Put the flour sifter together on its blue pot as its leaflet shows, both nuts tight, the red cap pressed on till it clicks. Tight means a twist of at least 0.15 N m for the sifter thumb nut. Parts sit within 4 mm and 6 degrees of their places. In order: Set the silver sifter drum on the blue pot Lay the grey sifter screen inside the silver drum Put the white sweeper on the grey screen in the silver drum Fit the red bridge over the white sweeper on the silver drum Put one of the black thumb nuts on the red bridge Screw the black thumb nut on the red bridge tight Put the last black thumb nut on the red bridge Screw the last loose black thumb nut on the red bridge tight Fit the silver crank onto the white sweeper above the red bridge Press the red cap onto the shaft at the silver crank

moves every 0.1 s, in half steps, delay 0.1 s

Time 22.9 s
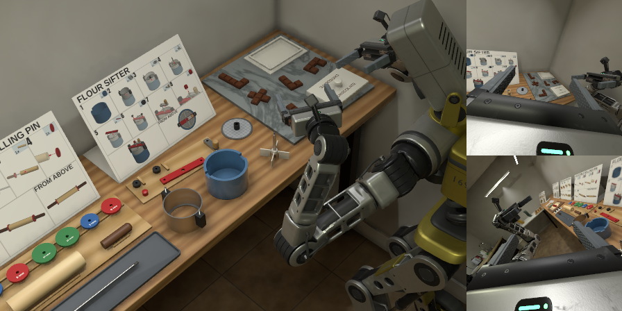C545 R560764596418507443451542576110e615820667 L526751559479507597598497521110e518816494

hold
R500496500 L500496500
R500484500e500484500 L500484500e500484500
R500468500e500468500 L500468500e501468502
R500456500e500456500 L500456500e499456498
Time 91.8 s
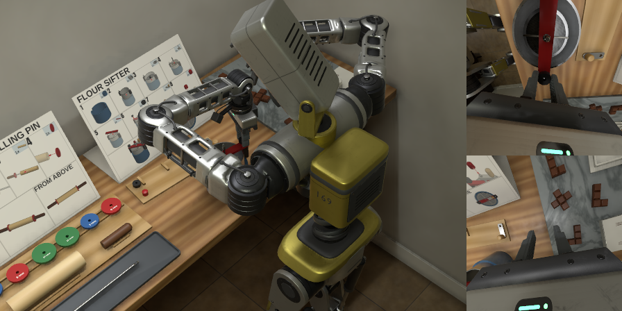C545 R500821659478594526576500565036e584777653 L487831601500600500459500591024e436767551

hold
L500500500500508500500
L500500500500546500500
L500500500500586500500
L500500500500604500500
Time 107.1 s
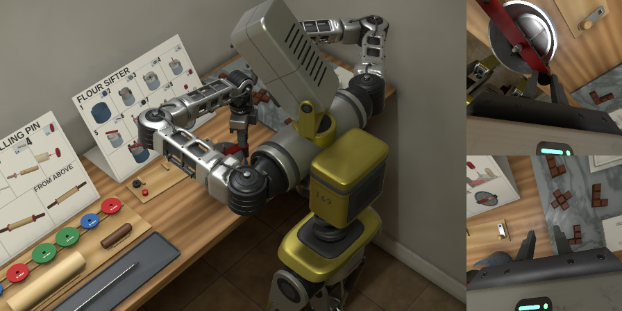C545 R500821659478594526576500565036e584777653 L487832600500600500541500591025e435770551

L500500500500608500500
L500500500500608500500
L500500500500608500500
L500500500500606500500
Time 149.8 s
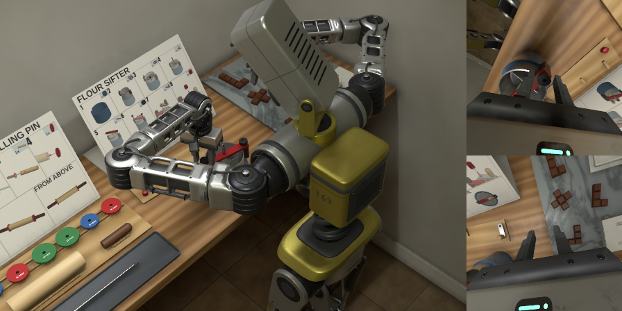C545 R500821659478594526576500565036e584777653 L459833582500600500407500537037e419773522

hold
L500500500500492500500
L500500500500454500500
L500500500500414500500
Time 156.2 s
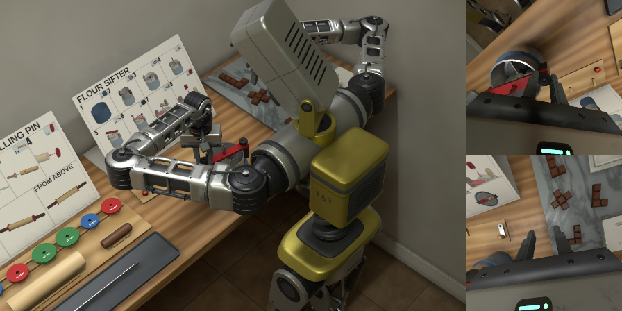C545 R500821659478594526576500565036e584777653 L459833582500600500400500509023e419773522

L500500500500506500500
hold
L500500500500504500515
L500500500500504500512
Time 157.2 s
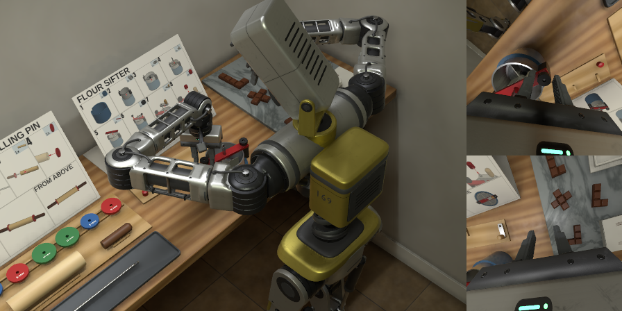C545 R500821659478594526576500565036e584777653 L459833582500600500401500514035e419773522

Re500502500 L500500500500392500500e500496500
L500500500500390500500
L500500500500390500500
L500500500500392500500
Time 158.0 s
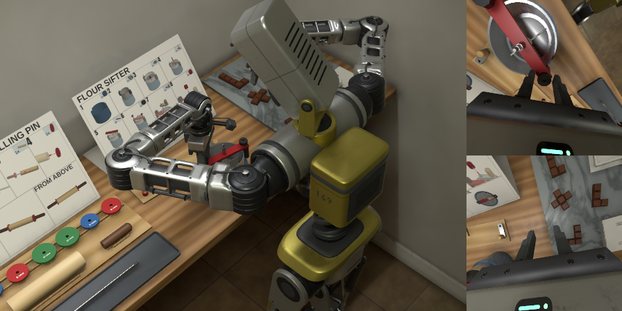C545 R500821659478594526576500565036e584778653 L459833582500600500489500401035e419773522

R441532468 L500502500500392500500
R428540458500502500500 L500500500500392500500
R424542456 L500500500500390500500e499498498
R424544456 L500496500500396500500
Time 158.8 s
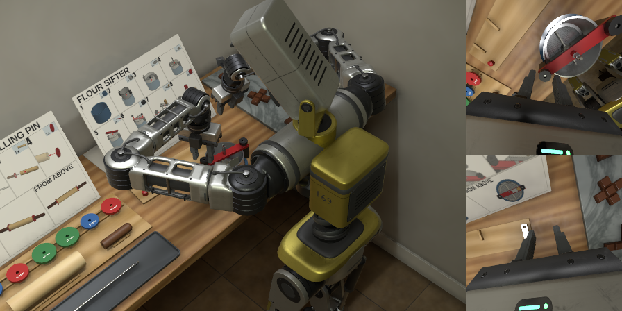C545 R471838642479594526577500564036e551786651 L458828582501600502595500470035e419771520

R446542468 L430496501512474497500
R460532476 L417522501514470498500
R479520488501502502500 L412542501515468500500
R491512495 L414552500513466500500
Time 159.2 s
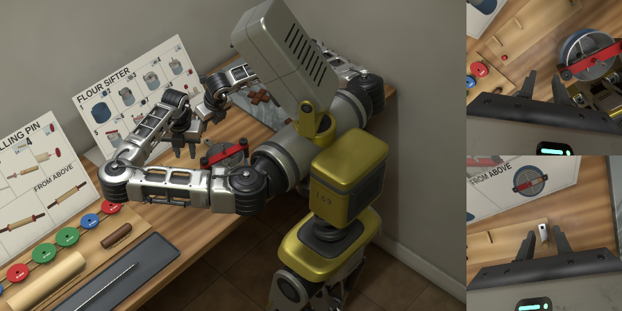C545 R459847635479594526577500564036e538790645 L444826582501599511599500489032e416772509

R497508499 L419556500514466502500
L421558501516468501500e501520464
L423562500514468502500
L428562500515468504500
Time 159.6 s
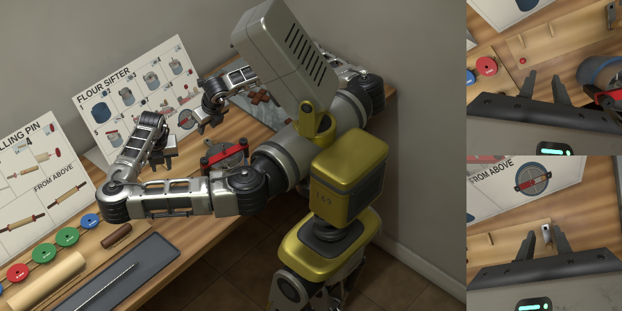C545 R457849634478594527578500563036e537791645 L426839582497598522599500515032e416778499

L445556499513472505500
L460544499509480505500
L477530502505488502500
L489516501503492501500
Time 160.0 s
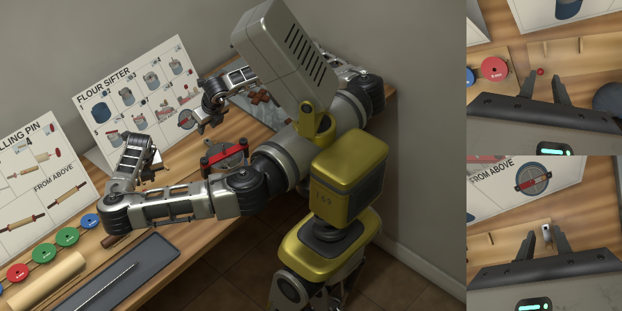C545 R457848634478594527578500563036e537791645 L413851582489595529594500535032e417783495

L498506501
hold
hold
hold
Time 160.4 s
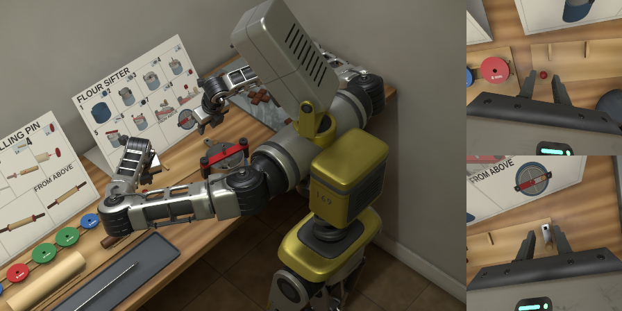C545 R457848634478594527578500563036e537791645 L411853582488595530592500538032e417784496

R500526500500498500500
R502552499 L500500500
R501556497
R499546498498498501500
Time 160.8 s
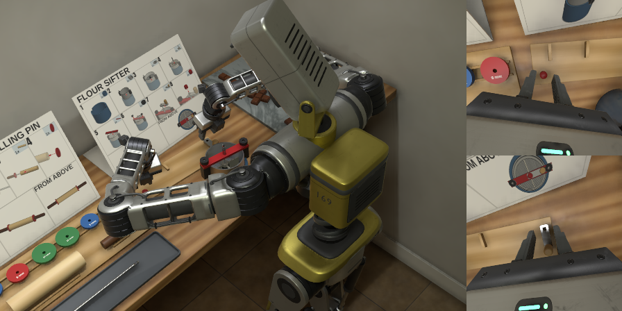C545 R458856634478594527577500563036e537794644 L411853582488595530592500538032e417784496

R500534500
R503524501
R500510500
hold
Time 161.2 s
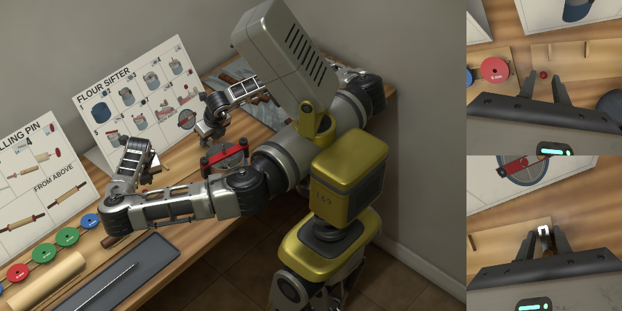C545 R458863634478594526577501564036e537798643 L411853582488595530592500538032e417784496

R500500500
hold
R500500500500500500464
hold
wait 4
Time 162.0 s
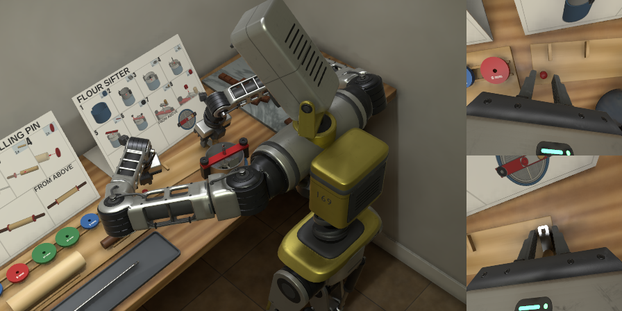C545 R458862634477594526577501564019e537798643 L411853582488595530592500538032e417784496

R500498500
R501482497500492500500
R502464495500484500500
R503454488500474500500
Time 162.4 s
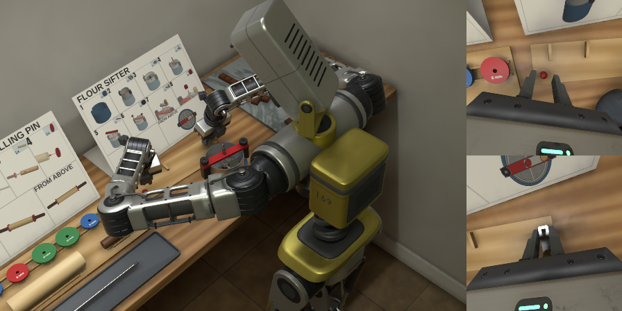C545 R458860634476594525574501567019e538797643 L411853582488595530592500538032e417784496

R505450478499466498500
R508450474499464498500
R510452469500462500500
R511454466500462500500
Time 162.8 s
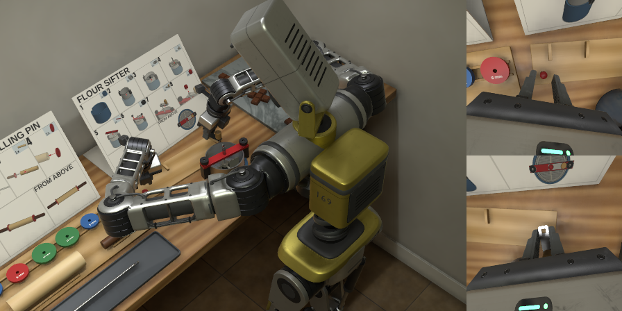C545 R459849629471594518555500584019e541792646 L411853582488595530592500538032e417784496

R512454464500462500500
R514456463500464500500e511470510
R516458462499464498500
R516458462499462498500
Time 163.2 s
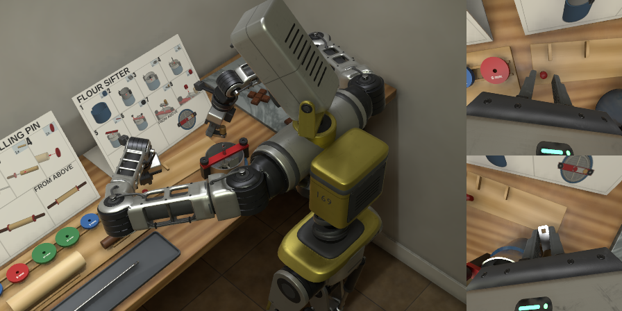C545 R462839621467594510528500596019e544786649 L411853582488595530592500538032e417784496

R515460460498462501500
R516460458498464501500
R516460458500464500500
R517464457500462500500
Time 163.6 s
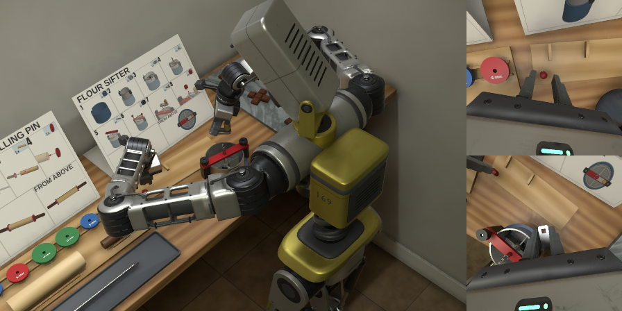C545 R466829610466594499496500600019e546781650 L411853582488595530592500538032e417784496

R517464457500462500500
R519466456499464498500
R520468453499464498500
R519470451500462500500
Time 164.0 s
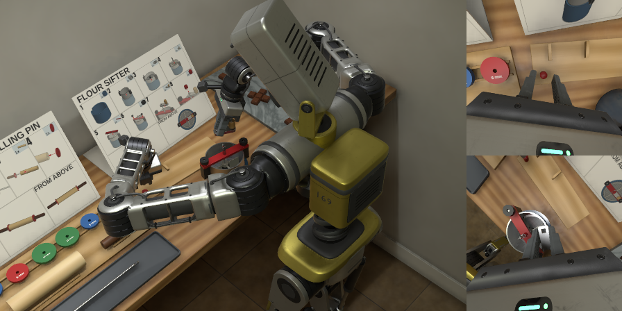C545 R470822602467594490471500596019e545778650 L411853582488595530592500538032e417784496

R519478451500464500500
R517494461500470500500
R512508473500478500500
R507514486499486498500
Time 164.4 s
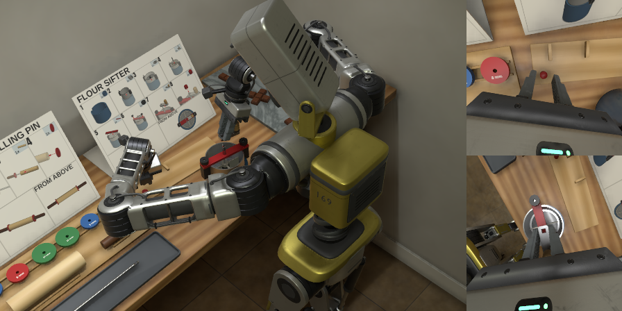C545 R474819592470594483448500586019e544777650 L411853582488595530592500538032e417784496

R503512497
R500508500
hold
hold
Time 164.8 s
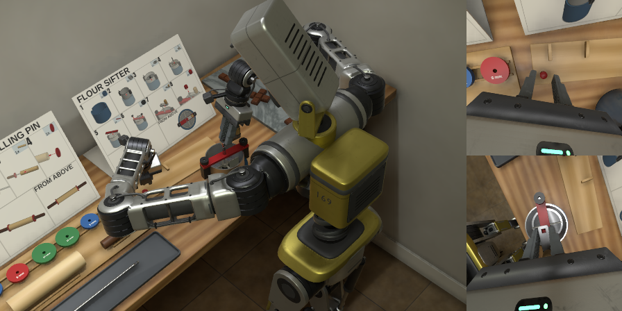C545 R474821591472594481445501583019e543778649 L411853582488595530592500538032e417784496

hold
R498500501501500502500
R496500500499498503500
R496502500
R497504499
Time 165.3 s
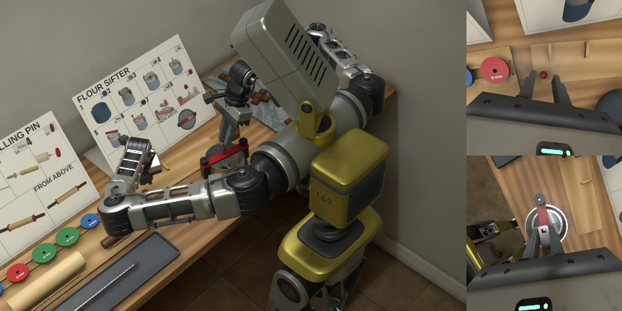C545 R474821591471594480444500583019e543779649 L411853582488595530592500538032e417784496

R500506500
R500508500
R500510500
R500510500
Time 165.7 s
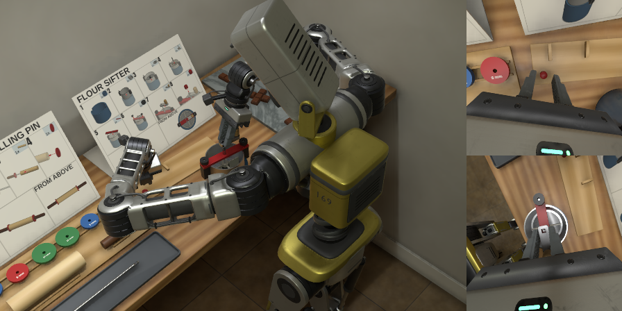C545 R473823591471594480444500583019e543779649 L411853582488595530592500538032e417784496

R502510499
R500510500
R500510500
R500510500
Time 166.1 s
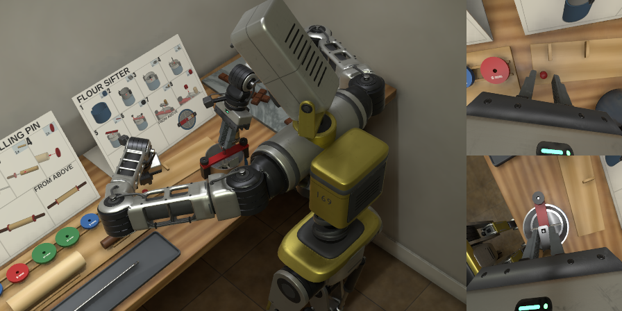C545 R474825591471594480444500583019e543781649 L411853582488595530592500538032e417784496

R500510500
R500510500
R500508500
hold
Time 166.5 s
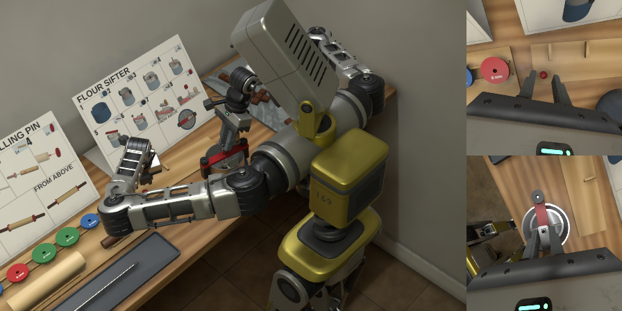C545 R474827591471594480444500583019e544782649 L411853582488595530592500538032e417784496

hold
hold
R500500500500498500515
hold
R500500500500500500500
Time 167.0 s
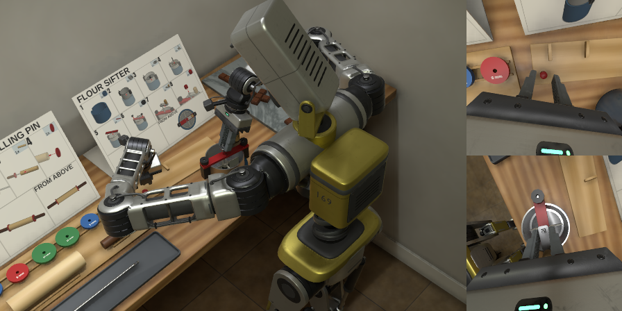C545 R474827591471594480444500583019e544782649 L411853582488595530592500538032e417784496

hold
hold
hold
L500510500
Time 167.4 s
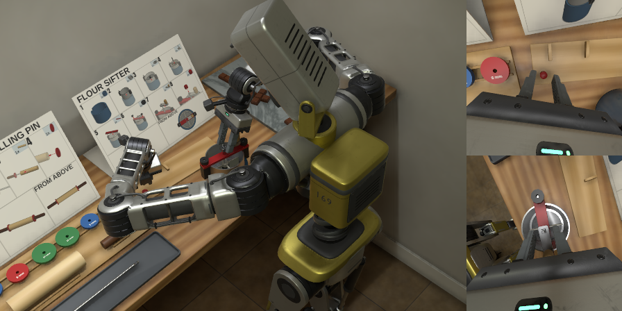C545 R474827591471594480444500583034e544782649 L411853582488595530592500538032e417784496

L502530499
L502540499
L500536500
L501528502
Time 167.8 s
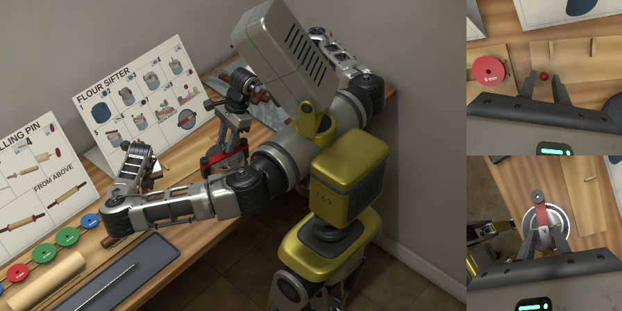C545 R474827591471594480444500583034e544782649 L411859582488595530592500538032e417786496

L500520500
L500510500
hold
hold
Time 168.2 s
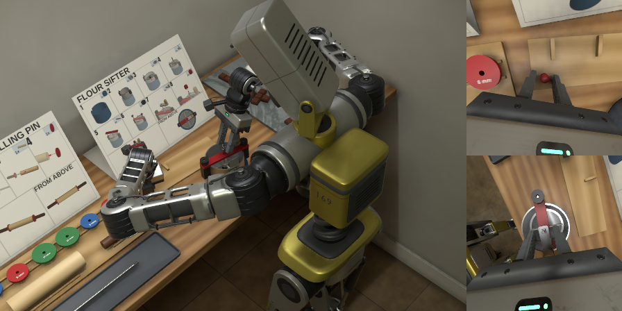C545 R474827591471594480444500583034e544782649 L412863582488595530592500538032e418788497

hold
L500500500500500500468
hold
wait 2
R503486503500504500500 L504488500
